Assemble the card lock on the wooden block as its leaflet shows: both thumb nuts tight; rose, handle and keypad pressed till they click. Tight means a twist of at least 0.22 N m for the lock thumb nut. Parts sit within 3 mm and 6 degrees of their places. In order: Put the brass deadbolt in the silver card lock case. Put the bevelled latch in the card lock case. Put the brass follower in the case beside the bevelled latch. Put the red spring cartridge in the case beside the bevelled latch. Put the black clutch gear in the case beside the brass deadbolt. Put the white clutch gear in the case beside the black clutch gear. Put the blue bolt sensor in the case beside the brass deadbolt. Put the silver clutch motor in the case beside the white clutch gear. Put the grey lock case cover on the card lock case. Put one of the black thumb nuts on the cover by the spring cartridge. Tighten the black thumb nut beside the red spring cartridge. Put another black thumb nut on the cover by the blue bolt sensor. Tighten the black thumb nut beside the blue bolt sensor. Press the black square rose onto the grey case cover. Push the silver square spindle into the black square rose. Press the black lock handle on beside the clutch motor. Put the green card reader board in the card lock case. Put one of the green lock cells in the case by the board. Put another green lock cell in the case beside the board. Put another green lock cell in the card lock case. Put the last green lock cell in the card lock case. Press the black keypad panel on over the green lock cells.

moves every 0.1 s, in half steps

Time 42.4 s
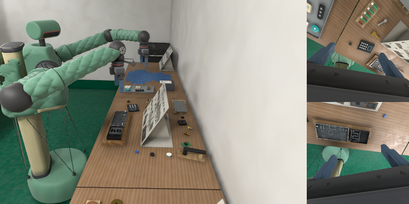C525 R456602517500600500536500407110e368580433 L485602648500600500536500407110e399558741

R496496501 L496496501
R496494501
R496490501e513502503 L496490501e510500489
R498482500e513492503 L496482501e510492489
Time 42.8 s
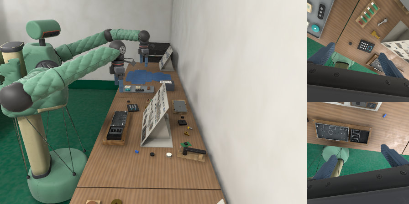C525 R456601517500600500536500407110e368580433 L485601648500600500536500407110e399557741

R498474500e513484503 L496474501e510484489
R496468501e513480503 L497468503e510478489
R496462501e513474503 L499462502e509472487
R496454501e515472502 L498456500e509468487
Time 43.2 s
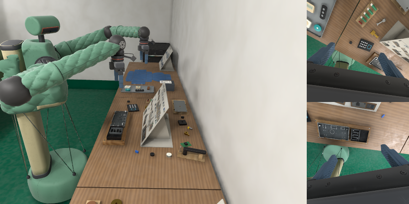C525 R456594517500600500536500407110e368573433 L485594648500600500536500407110e399551741

R496450501e517472504 L496450501e509466487
R497448503e519472503 L496448501e509462487
R497450503e517470504 L496450501e509462487
R496452501e515468502 L496454501e509464487
